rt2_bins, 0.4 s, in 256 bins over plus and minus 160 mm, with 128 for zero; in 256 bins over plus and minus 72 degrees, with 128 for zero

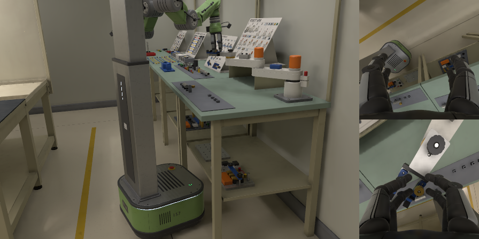R 405 -33 1016, 7 -6 -100, -63 -77 0, 26, tips 18 -22 146, 18 20 146, -18 22 146, -18 -22 146. L 22 538 993, 0 0 -100, 68 73 0, 126, tips 18 74 147, 18 -74 147, -18 -74 147, -18 74 147. Base. Camera -642 -1604 1196, 42 85 -30, 89 -46 -4

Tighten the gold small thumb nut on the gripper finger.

0 129 131 128 128 128 143 193 128 128 128 128 128 128 128 126 128 128 129 128 128 129 128 128 128 128 0 128 128 128 128 128 128 128 128 128 128 128 128 128 128 128
